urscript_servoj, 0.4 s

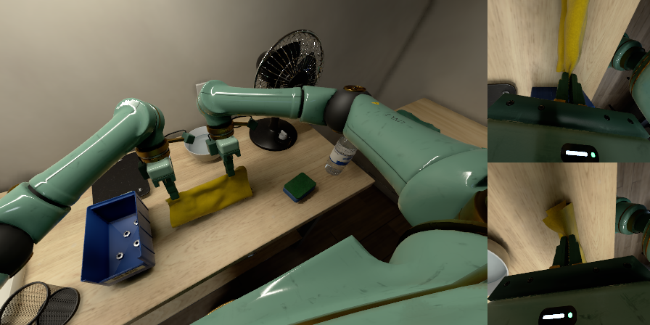R joints 79 29 -84 87 132 -120 9, 440 -140 111, -30 0 -95, -95 -1 30, 4. L joints 68 9 -67 78 130 -140 30, 431 27 116, -30 0 -95, -95 -1 30, 4. Torso joints 402. Base. Head -25 50. Camera 115 -33 555, 58 -27 -77, -42 -91 0
servoj([1.3733, 0.5035, -1.4645, 1.5201, 2.3034, -2.0951, 0.1556]) # right
rq_move(246) # right
servoj([1.1859, 0.1590, -1.1713, 1.3688, 2.2706, -2.4392, 0.5155]) # left
rq_move(246) # left
set_torso([0.402])
set_base([0.000, 0.000, 0.0000])
set_head([-0.4370, 0.8710])

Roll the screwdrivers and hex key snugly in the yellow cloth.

servoj([1.3780, 0.5031, -1.4654, 1.5177, 2.3097, -2.0984, 0.1561]) # right
servoj([1.1877, 0.1575, -1.1718, 1.3659, 2.2732, -2.4418, 0.5160]) # left
rq_move(255) # left
